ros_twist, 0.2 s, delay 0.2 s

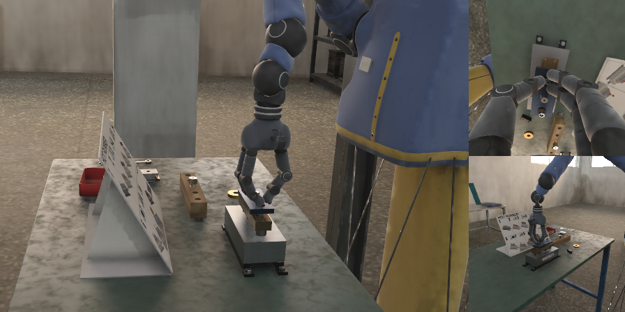R 633 276 156, 0 0 -100, 100 -9 0, 2, tips 0 -15 177, 15 9 178, -15 10 178. Base. Camera 1184 1356 604, -39 -88 -29, -92 39 5

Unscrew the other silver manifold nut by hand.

twist: {linear: {x: 0.000, y: 0.000, z: 0.000}, angular: {x: 0.00, y: 0.00, z: 0.00}}
gripper: {position: 0.017}
thumb: {thumb_x: 0.000, thumb_y: -0.015, thumb_z: 0.000}
index: {index_x: 0.000, index_y: 0.023, index_z: -0.001}
middle: {middle_x: 0.000, middle_y: 0.017, middle_z: 0.000}
cmd_vel: {linear: {x: 0.000, y: 0.000}, angular: {z: 0.00}}
